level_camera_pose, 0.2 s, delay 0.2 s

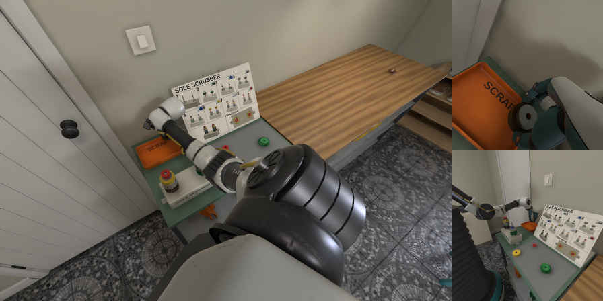R -275 642 592, 0 100 -1, -71 1 71, 45, tips 15 16 124, 24 76 125, 6 76 125, -10 43 56, -22 42 51. Base. Head -57 52. Camera 750, 0 79 61, 100 0 0
R431661398500600499429501571045t500500500i500500500m500500500r500500500l500500500 B500500500 E500500

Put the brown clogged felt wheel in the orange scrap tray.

R429671399500600500423500564030t501513498i499493499m500495499r500501499l501500500 E501500
